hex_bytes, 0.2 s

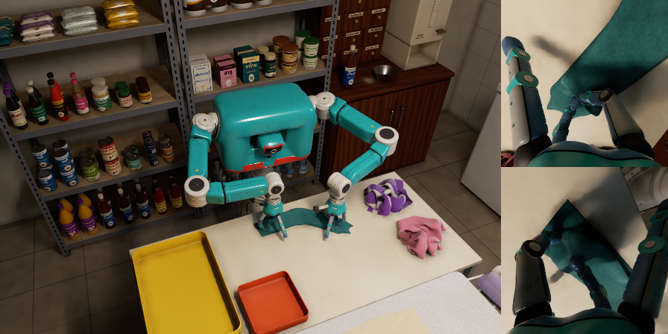R 66 1288 1171, 0 100 0, 89 0 46, 19, tips 0 -51 123, 100 0 104, 0 -18 105, -101 0 104. L 315 1288 1168, 0 100 0, -90 0 43, 3, tips 0 -1 119, 94 0 111, 0 -17 123, -97 0 107. Base. Camera 1307, -1 64 76, 100 2 0

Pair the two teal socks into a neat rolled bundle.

800800800800800800D52800800800800800800800800800800800800800800800800800800ED18008008008008008008007C3807800800800800800800
